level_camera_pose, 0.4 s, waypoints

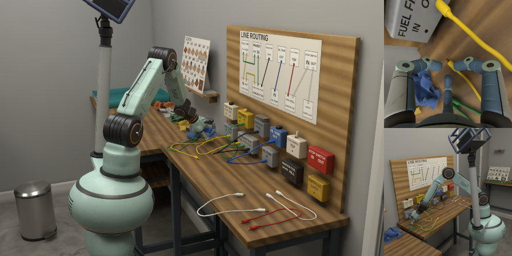R 83 687 2050, 57 76 32, -66 65 -37, 25, tips 0 -21 133, 18 10 133, -18 11 132. Base. Camera 714, -1 29 96, 100 2 0
R521672763557576532434565463025t500500500i500500500m500500500 B500500500

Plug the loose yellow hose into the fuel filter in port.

R522676763558575532434566464026
